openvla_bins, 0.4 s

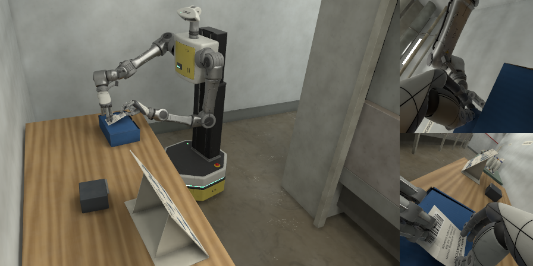R -521 -90 1900, -4 88 48, 33 46 -82, 36, tips 14 25 134, 26 77 135, 7 77 135, -11 44 72. L -450 -118 1938, -81 44 -39, 41 90 16, 0, tips 18 -47 134, 26 -58 135, 6 -56 135, -11 -44 66. Base. Camera 1009, 5 -86 -50

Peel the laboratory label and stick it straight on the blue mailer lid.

129 130 129 128 128 128 89 128 128 128 128 128 128 128 128 128 128 128 128 128 128 128 128 128 128 1 128 128 128 128 128 128 128 128 128 128 128 128 128 128 128
